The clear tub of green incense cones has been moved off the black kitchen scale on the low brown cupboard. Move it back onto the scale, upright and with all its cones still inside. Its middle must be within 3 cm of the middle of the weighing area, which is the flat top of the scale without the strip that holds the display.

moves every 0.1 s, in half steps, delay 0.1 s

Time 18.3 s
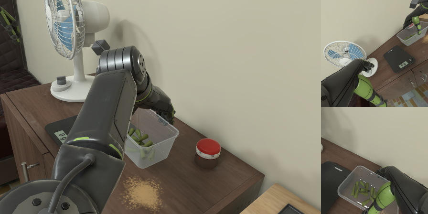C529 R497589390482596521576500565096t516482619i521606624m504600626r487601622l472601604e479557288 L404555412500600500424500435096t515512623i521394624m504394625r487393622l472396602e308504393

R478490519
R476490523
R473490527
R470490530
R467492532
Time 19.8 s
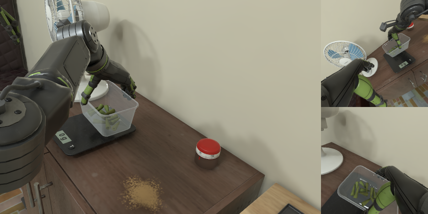C529 R472587416482596521576500565096t516481619i521605624m504600626r487601622l472601604e459548312 L404555412500600500424500435096t515512623i521394624m504394625r487393622l472396602e308503393

R476510520
R479510517
R483514511
R489514505
R496510500
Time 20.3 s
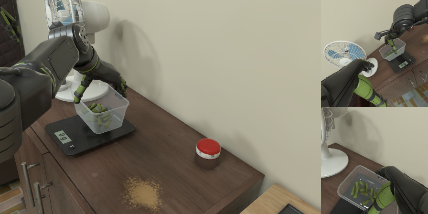C529 R465591422482596521576500565096t516481619i521605624m504600626r487601622l472601604e450548318 L404555412500600500424500435096t515512623i521394624m504394625r487393622l472396602e308504393

R496506497
R498502496
hold
hold
R498498496
R498502496i500496501r501498500l500499500
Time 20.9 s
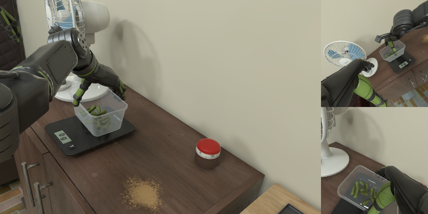C529 R465593422482596521576500565096t516481619i521605624m504600626r487601622l472601604e449548318 L404555412500600500424500435096t515512623i521394624m504394625r487393622l472396602e308504393

R497504495
R497506495
R500504496t498505502m499497501l500501500
R500504496
R498502496
